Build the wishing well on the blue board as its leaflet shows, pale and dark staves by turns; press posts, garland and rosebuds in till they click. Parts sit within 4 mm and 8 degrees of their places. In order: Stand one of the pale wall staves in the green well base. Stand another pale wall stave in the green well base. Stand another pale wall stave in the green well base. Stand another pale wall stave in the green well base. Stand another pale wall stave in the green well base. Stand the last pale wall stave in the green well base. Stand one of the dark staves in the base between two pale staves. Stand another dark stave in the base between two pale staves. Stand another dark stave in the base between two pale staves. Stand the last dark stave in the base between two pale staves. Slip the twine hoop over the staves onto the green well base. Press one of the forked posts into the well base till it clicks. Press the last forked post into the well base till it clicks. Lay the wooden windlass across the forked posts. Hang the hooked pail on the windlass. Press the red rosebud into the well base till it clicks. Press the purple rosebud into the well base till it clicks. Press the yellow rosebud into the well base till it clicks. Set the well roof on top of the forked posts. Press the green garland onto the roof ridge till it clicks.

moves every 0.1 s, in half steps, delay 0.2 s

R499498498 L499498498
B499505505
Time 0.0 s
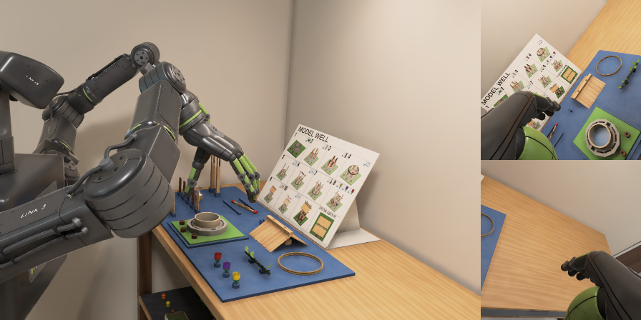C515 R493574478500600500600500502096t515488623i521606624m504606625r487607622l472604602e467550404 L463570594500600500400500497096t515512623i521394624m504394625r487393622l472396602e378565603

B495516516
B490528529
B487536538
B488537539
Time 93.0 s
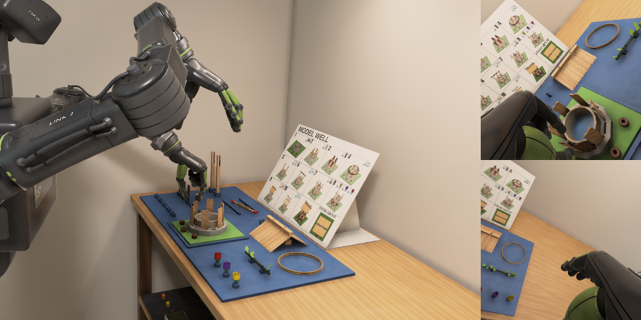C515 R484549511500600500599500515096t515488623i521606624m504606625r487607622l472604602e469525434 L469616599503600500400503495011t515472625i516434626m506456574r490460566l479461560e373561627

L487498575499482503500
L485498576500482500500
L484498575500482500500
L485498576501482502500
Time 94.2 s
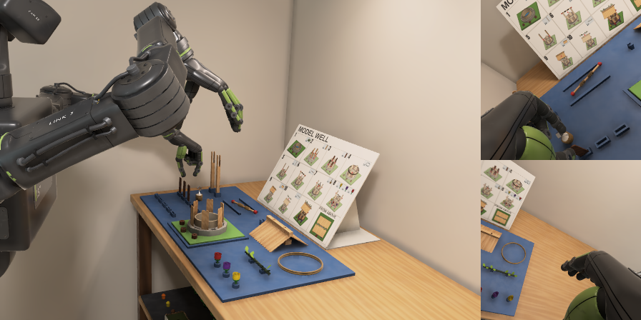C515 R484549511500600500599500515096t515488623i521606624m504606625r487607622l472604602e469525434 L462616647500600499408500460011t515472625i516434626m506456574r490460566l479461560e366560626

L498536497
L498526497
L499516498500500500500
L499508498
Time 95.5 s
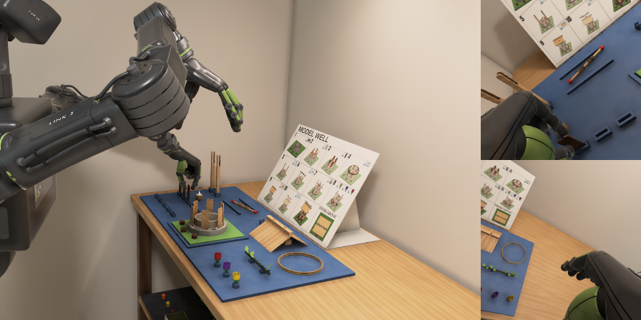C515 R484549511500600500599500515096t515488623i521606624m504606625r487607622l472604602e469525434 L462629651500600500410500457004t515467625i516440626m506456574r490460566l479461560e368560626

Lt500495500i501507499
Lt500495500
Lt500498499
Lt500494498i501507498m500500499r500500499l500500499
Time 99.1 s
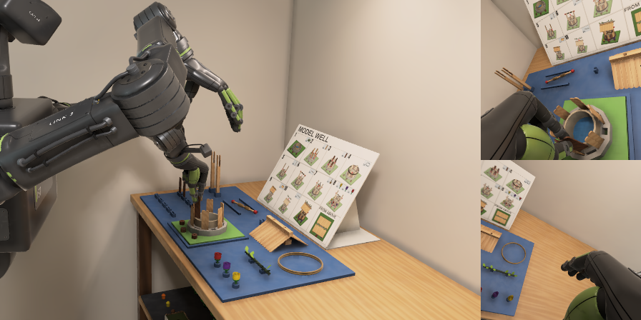C515 R484549511500600500599500515096t515488623i521606624m504606625r487607622l472604602e469524434 L474616586503600504452505412000t515461625i517449625m506456567r490459559l478460553e412564621

L499508498
hold
hold
hold
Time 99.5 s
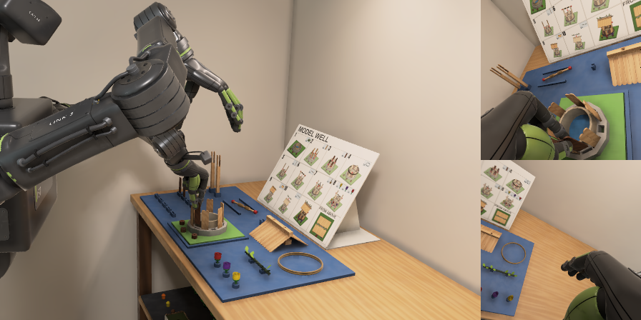C515 R484549511500600500599500515096t515488623i521606624m504606625r487607622l472604602e469524434 L475620586503600504452505412000t515461625i517448626m506456566r490458559l478460553e412566621

L498500497
L497504495
L498506494
L500506496
L498504497
L498502497
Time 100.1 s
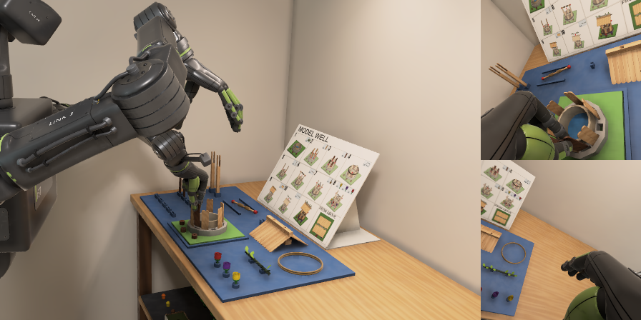C515 R484549511500600500599500515096t515488623i521606624m504606625r487607622l472604602e469524434 L474621586503600504452505412000t515461625i517448626m506456566r490458559l478460553e412566621

L499502498
L499504498
L497508499
L497508499
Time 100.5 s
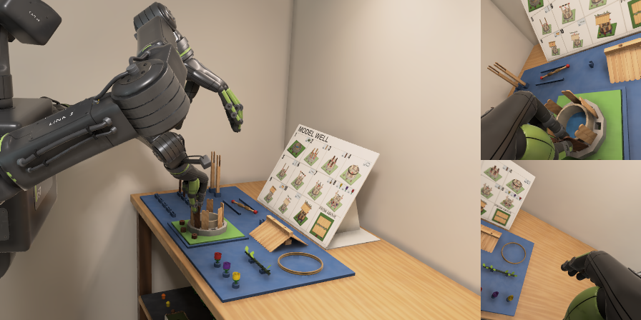C515 R484549511500600500599500515096t515488623i521606624m504606625r487607622l472604602e469524434 L474622585503600504452505412000t515461625i517448626m506456566r490458559l478460553e412567621

L499508498
L498508497
L498506497
L499504498
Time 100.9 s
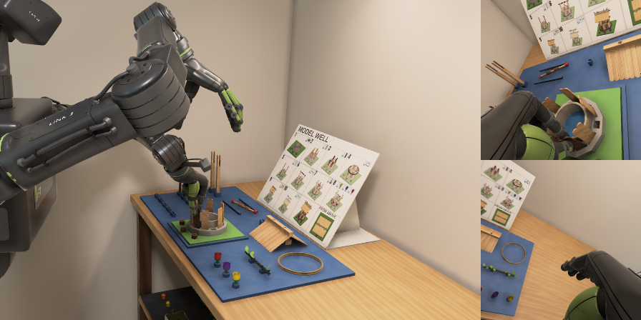C515 R484549511500600500599500515096t515488623i521606624m504606625r487607622l472604602e469524434 L474625585503600504452505412000t515461625i517448626m506456566r490458559l478460553e412568620

hold
hold
hold
Lt501496499i501503499
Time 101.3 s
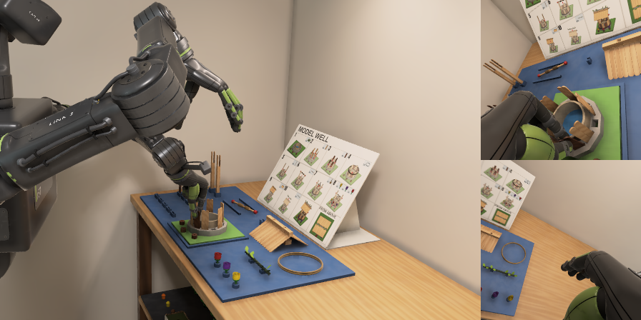C515 R484549511500600500599500515096t515488623i521606624m504606625r487607622l472604602e469524434 L474626585503600504452505412000t515461625i517448626m506456566r490458559l478460553e412568620

Lt500499500i500501500
Lt500502500i500498500
Lt500505500i499496500
Lt500511499i498486500m500500502r500500502l500500501
Lt500510499i497481500m500500505r500501504l500500502
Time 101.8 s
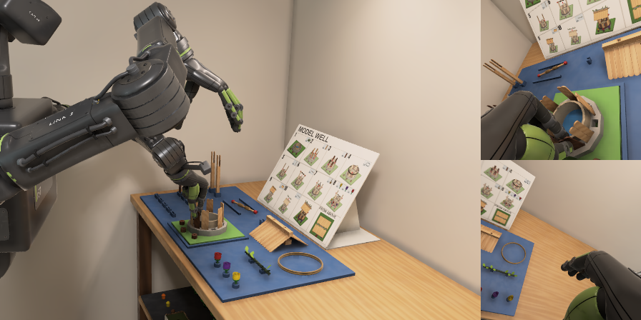C515 R484549511500600500599500515096t515488623i521606624m504606625r487607622l472604602e469524434 L474626585503600504452505412000t515463625i517448626m506456566r490458559l478460553e412568620

Lt500505500i498487499m500500506r500501505
Li500498499m500500502r500502503l500500502
Lt500499500m500500502r500500502
Lt500499500m500500502r500500502l500500502
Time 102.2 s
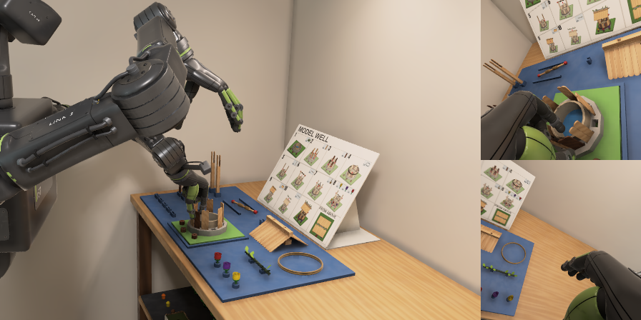C515 R484549511500600500599500515096t515488623i521606624m504606625r487607622l472604602e469524434 L474626585503600504452505412013t515472624i515432626m507456571r490459563l478460555e412568620

hold
Li500501500m500500502l501501503
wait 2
L498490497
L499480498
L497466499e498482501
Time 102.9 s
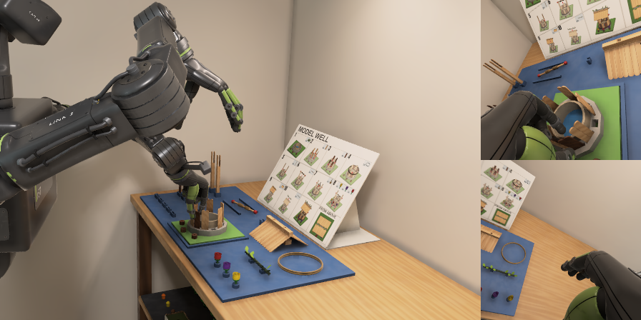C515 R484549511500600500599500515096t515488623i521606624m504606625r487607622l472604602e469524434 L474626585503600504452505412010t515471624i515435625m507457574r490460566l479461559e412568620

L497458502t500501500i500499500
L495456518500504500500
L490460535500510500500
L485472555500514500500
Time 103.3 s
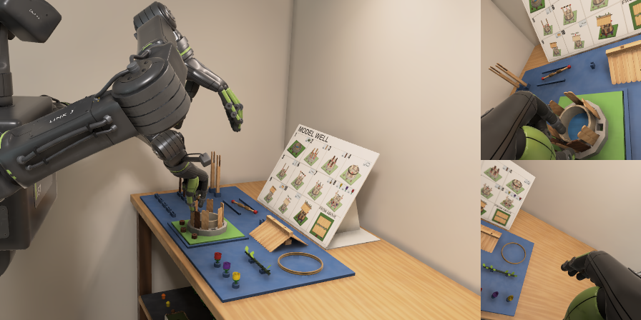C515 R484548511500600500599500515096t515488623i521606624m504606625r487607622l472604602e469524434 L474620586503600504452505412010t515472624i515435625m507457574r490460566l479461559e412565621

L483488566498516501500
L483498573498516501500
L482500571500518500500
L482498571500518500500
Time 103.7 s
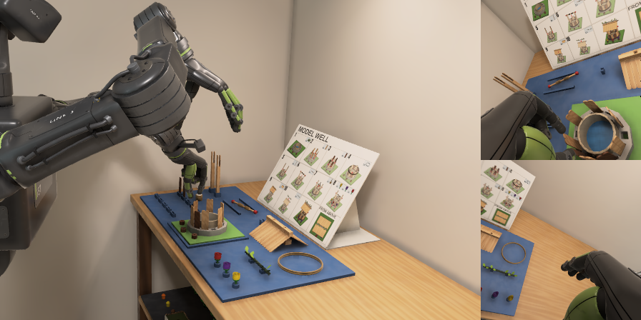C515 R484549511500600500599500515096t515488623i521606624m504606625r487607622l472604602e469524434 L472615595503600503445504416012t515472624i515434625m507457574r490460566l479461559e398562625

L482496571500518500500
L481496570500518500500
L480498572500518500500
L480498572500518500500
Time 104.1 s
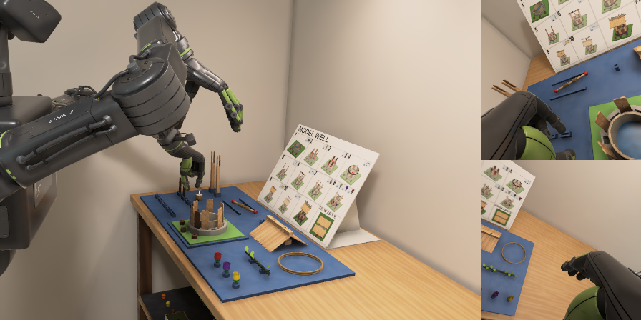C515 R484549511500600500599500515096t515488623i521606624m504606625r487607622l472604602e469524434 L469615611502600502435503424012t515472624i515434625m507457574r490460566l479461559e381561627

L480496572500516500500e453502494
L482496571500516500500e462504493
L482496571500518500500e470502493
L483494570500518500500
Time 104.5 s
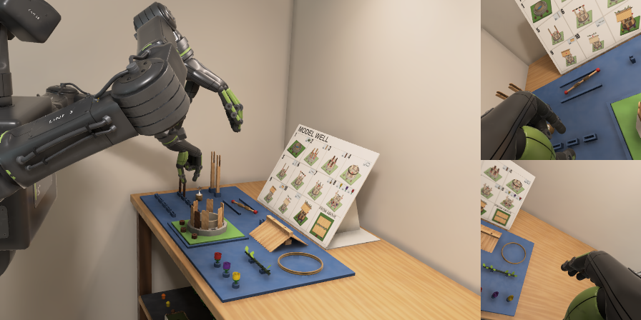C515 R484549511500600500599500515096t515488623i521606624m504606625r487607622l472604602e469524434 L464615630502600501424502435012t515472624i515434625m507457574r490460566l479461559e369560626

L482496569498518501500
L481496570500518500500
L481500570501518502500
L483514559501514502500
